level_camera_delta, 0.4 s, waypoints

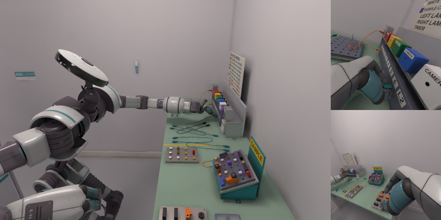R -208 379 347, 5 71 70, 99 -13 7, 13, tips 22 34 153, 23 81 155, 8 54 93. L 405 734 1552, 79 60 -6, -3 -5 -100, 7, tips 22 -39 153, 24 -78 154, 9 -55 80. Base. Camera 786, -1 40 92, 100 4 0

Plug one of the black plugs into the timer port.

R500500500500500500501t500499499i500500500m500499500 L492494500500500501505t500504500i500496500m499501512 B500500500
